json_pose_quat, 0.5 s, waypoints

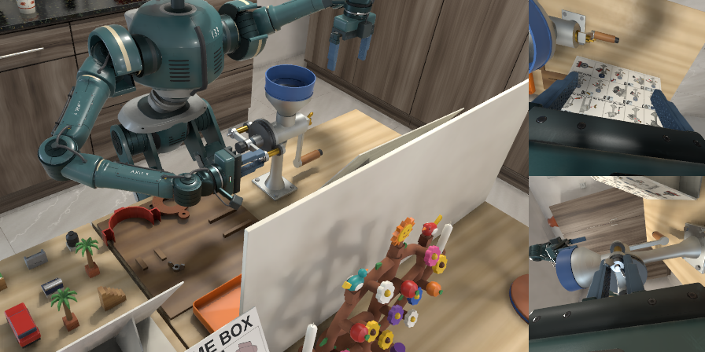R 474 -53 976, 0 100 0, 0 0 -100, 21. L 440 265 1150, 0 0 -100, 0 100 0, 110. Base. Camera 1192 -697 1682, -58 54 -62, 64 77 7
{"right": {"position": [0.474, -0.053, 0.976], "rotation": [0.706, -0.708, -0.001, 0.002], "gripper": 0.021}, "left": {"position": [0.440, 0.265, 1.150], "rotation": [0.000, -0.001, 1.000, 0.000], "gripper": 0.110}, "base": [0.000, 0.000, 0.000]}

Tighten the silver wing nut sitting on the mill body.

{"right": {"position": [0.474, -0.054, 0.976], "rotation": [0.703, -0.704, -0.072, -0.070], "gripper": 0.000}}
